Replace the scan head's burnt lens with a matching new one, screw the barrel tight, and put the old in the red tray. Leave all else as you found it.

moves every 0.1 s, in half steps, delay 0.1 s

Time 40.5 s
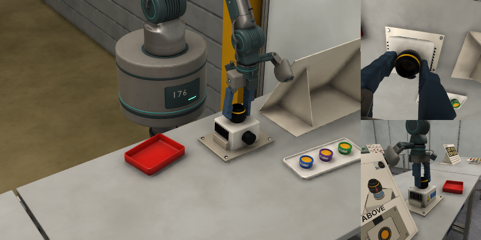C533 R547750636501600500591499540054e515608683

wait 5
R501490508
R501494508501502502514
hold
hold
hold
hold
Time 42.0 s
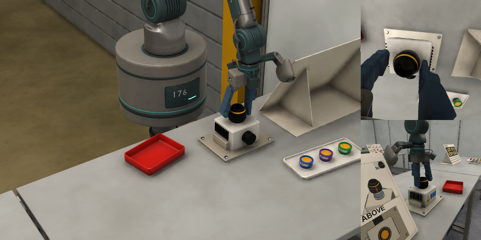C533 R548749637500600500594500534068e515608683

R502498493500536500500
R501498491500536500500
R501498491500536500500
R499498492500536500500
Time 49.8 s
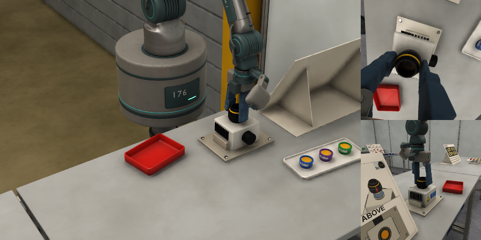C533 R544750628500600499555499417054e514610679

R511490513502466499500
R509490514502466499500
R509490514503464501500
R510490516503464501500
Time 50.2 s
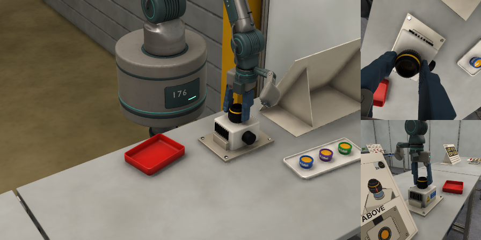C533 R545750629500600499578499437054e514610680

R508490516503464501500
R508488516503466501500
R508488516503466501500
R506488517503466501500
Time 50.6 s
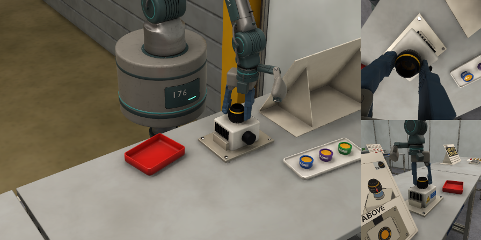C533 R546750630501600499591499458054e515609681

R506488517503464501500
R506488517503464501500
R504488518501466502500
R504488518501466504500
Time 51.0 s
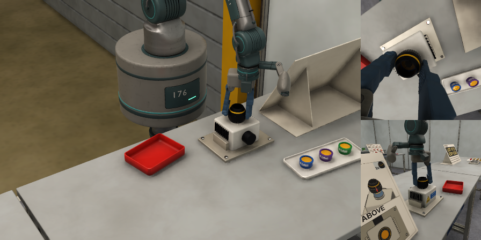C533 R547750632501600499599499484054e515609681

R504488518503464503500
R502488518503464503500
R501488516501466504500
R501488516501466504500
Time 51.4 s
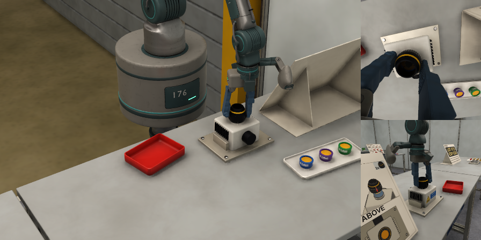C533 R547750634501600500599499512054e515608682

R500486517501466504500
R501486515501472504500
R500486513499480503500
R502486512499490503500
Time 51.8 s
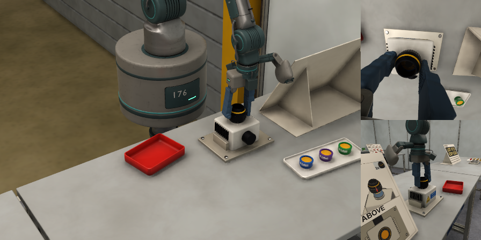C533 R547750636501600500593499537054e514608683

hold
R503486509501500504500
hold
hold
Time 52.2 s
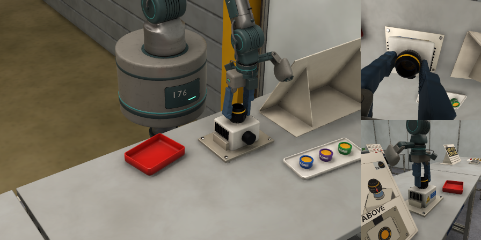C533 R547750636502600500592499540054e514608683

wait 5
R503490508
R503492508499500503514
hold
R503494508
hold
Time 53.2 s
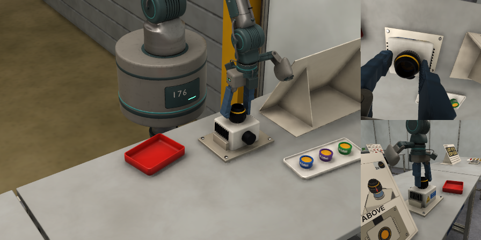C533 R547749637501600500591499540069e515607684

R499500498501502502500
R502498499500508500500
R503498501500516500500
R503498497500526500500
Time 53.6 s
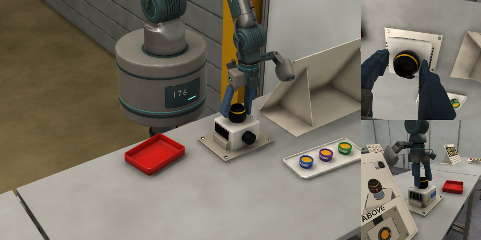C533 R548749637500600500593500538068e515608684

R502498493500532500500
R501498491500536500500
R501498491500536500500
R501498491500536500500
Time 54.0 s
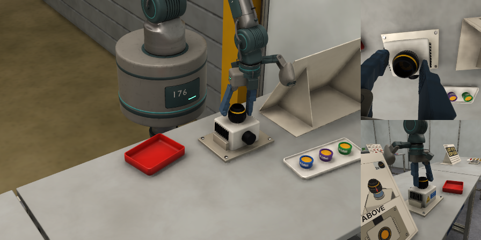C533 R548749635500600500599500512068e516609682

R499498492500536500500
R499496492498536501500
R499496492498534501500
R499498492500534500500
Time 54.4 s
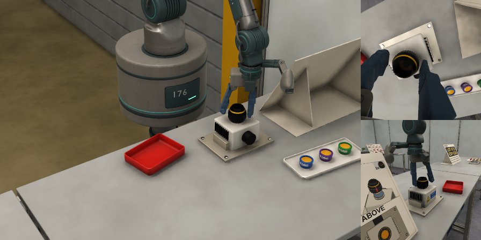C533 R549749633500600500599500488068e516609682

R497498491500536500500
R495498491499536498500
R494498494497534499500
R494498494498534501500
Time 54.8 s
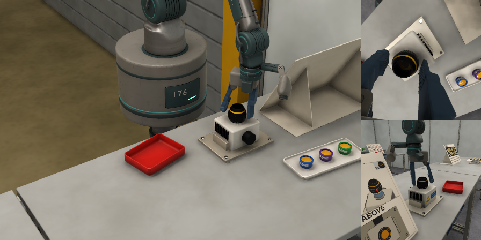C533 R548749631500600500592500461068e516610680

R494496494500536500500
R493498492500536500500
R491498492500536500500
R492498494500536500500
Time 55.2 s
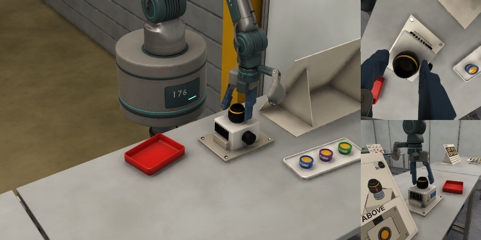C533 R547749629500600500578500438068e515610679

R492498494500534500500
R490498495500534500500
R490498497500536500500
R490498497498536501500
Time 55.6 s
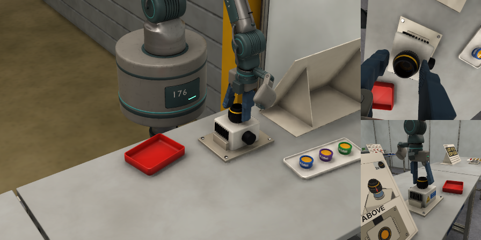C533 R545749628500600500559500419068e514610678

R490498497498534501500
R489498499500534500500
R489498499500536500500
R489498499500536500500
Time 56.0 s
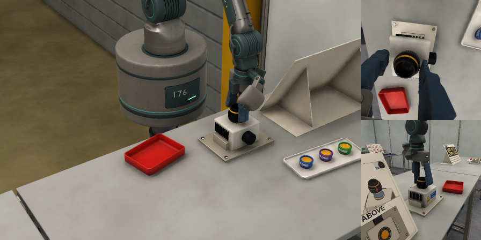C533 R543750627500600500534500406068e513610678

R489498499500536500500
R489496499500536500500
R489496499501534502500
R488498502501534502500
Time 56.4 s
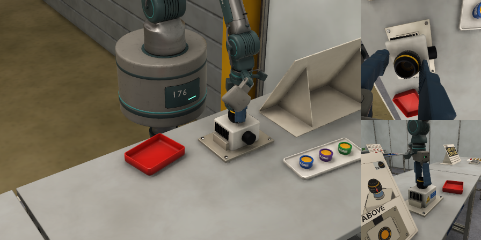C533 R541750626500600500507500400068e512610678

R488498502500536500500
R489498504500536500500
R489498506500534500500
R489498506498534501500
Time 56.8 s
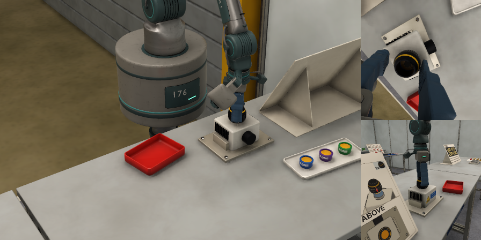C533 R539750626500600500480500402068e511610678

R489498506498536501500
R491498505500536500500
R491498505500536500500
R489498506500534500500
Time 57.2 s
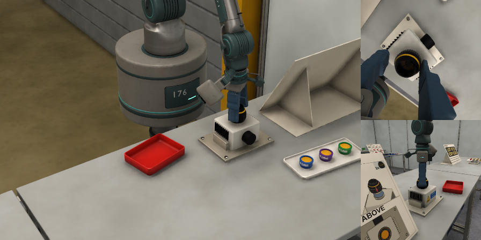C533 R537750627500600500451500413068e510609678

R490498508500534500500
R492498509500536500500
R495498510500534500496
R497498510500528500500
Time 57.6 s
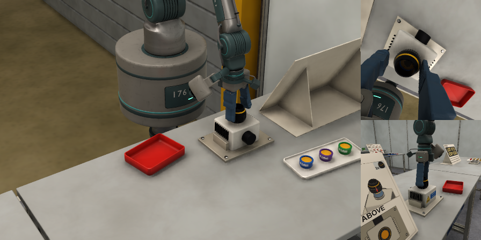C533 R535750629500600500429500430068e509608679

R499498509500520500491
R501498508500510500500
hold
hold
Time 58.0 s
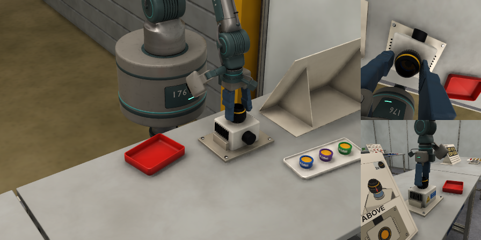C533 R535750630500600499421500439059e509608680

R502498506500498500460
R502498506500498500460
R502498506500500500490
R502498506500500500490
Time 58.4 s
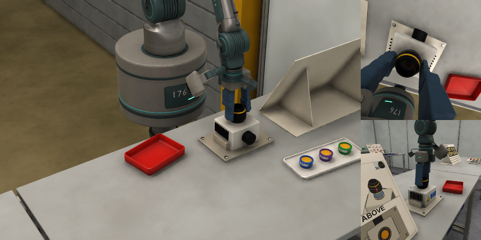C533 R535750630500600499421500439055e509608680

R502498506500498500490
hold
hold
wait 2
R504496505500492500500
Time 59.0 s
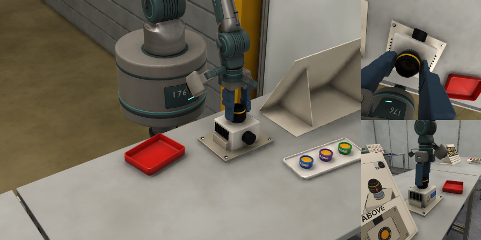C533 R535750630500600499421500439054e509608680

R505496502500482500500
R507496502501472502500
R508496499500466500500
R511494501500462500500
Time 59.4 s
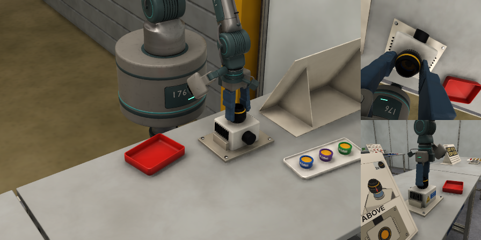C533 R535750629500600500428500431054e509608679

R511494501500462500500
R511494501500462500500
R511494501500462500500
R511494502500464500500
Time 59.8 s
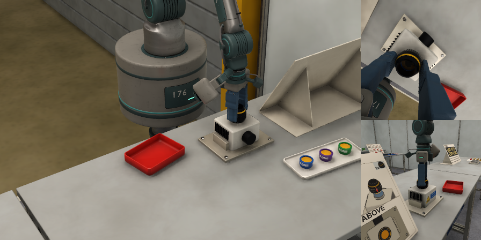C533 R537750628500600500450500414054e510609679

R511494502500464500500
R513494502500462500500
R514492504500462500500
R514492504500464500500
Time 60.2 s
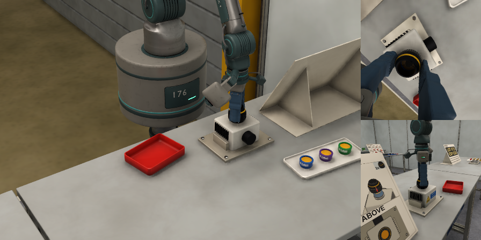C533 R538750627500600500475500403054e511609678

R513492506500464500500
R513492506499464498500
R513492506499464498500
R513492508500462500500
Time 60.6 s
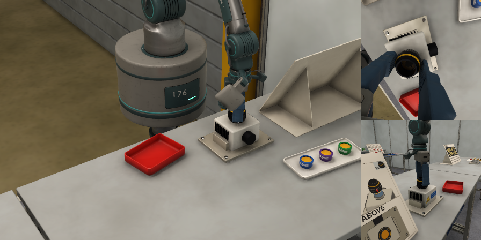C533 R540750627499600500502500400054e512610678

R513492508500462500500
R514490510502464499500
R514490510501464497500
R512490511502464499500
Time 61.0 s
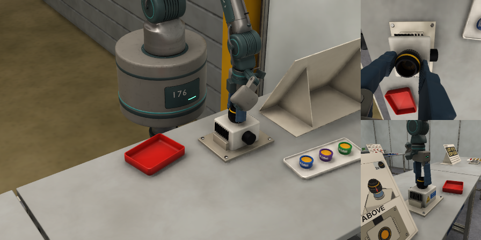C533 R542750627499600499530500405054e513610679

R512490511502466499500
R513490513502466499500
R513490513502464499500
R513490513502464499500
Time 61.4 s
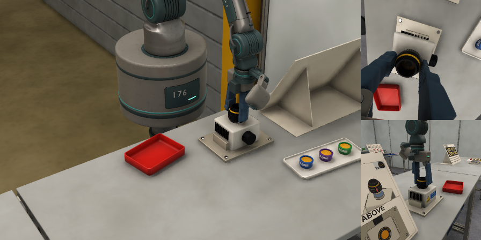C533 R544750628500600499555499416054e514610679

R511490513502464499500
R512490515502464499500
R510490516502466499500
R510490516502466499500
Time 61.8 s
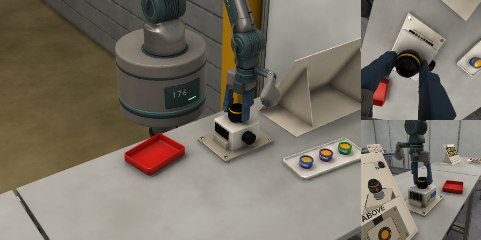C533 R545750629500600499576499435054e514610680

R510488516502464499500
R508488516502464499500
R508488516501466502500
R508488516501466502500
